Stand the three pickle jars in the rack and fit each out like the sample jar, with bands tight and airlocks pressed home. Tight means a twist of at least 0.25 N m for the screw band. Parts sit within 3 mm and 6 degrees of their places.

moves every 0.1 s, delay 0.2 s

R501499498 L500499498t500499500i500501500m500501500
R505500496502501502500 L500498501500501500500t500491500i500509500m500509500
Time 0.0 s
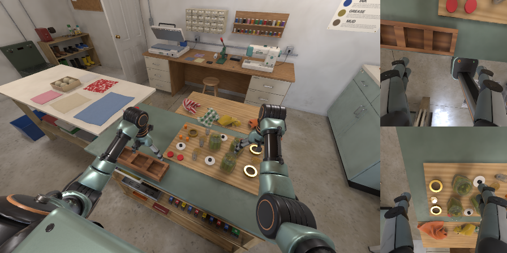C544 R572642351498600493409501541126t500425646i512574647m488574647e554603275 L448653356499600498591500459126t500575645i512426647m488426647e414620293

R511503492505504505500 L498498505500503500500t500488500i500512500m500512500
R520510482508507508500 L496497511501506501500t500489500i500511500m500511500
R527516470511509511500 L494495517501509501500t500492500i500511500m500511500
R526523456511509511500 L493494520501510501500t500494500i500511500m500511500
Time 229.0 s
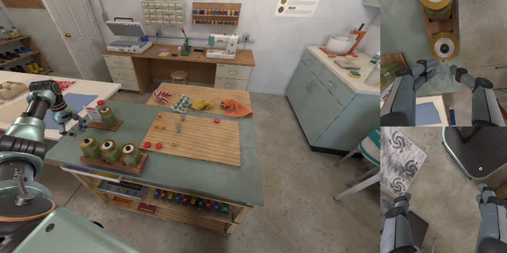C544 R568738199492597478454516587126t500425646i512574647m488574647e547620165 L356635382498600501456500410023t500520644i512480646m488480646e388581308

L520502490
L518506489500500499500
L511509492
L505506496
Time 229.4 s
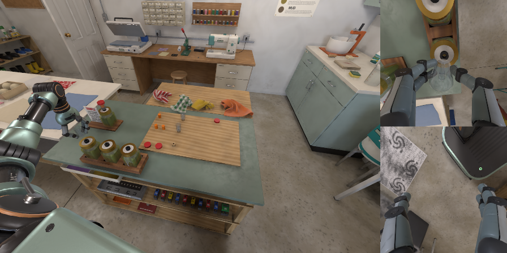C544 R568738199492597478454516587126t500425646i512574647m488574647e547620165 L361636379498600501456500410023t500520644i512480646m488480646e384582302

Lt500472487i500526489m500525490
hold
hold
hold
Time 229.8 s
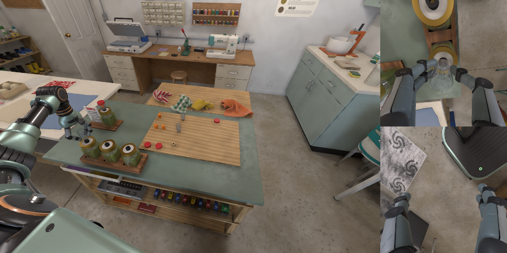C544 R568738199492597478454516587126t500425646i512574647m488574647e547620165 L363638378499600501456500410023t500520644i512480646m488480646e383582301

hold
L500498498
hold
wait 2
L500499499
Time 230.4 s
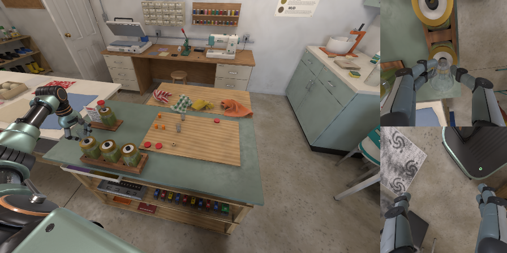C544 R568738199492597478454516587126t500425646i512574647m488574647e547620165 L362638378499600501456500410023t500520644i512480646m488480646e383582301

L500500499
L500502499
L500503499
L501504499
L501504499
L500504499
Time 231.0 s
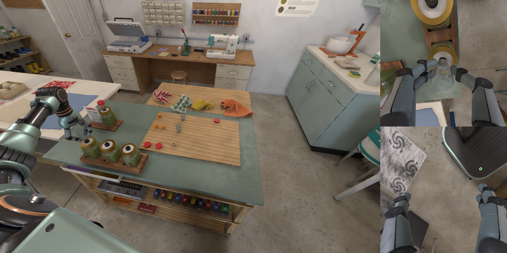C544 R568738199492597478454516587126t500425646i512574647m488574647e547620165 L362640378499600501456500410023t500520644i512480646m488480646e383583301

L500504499
L500504499
L500504499
L501503499
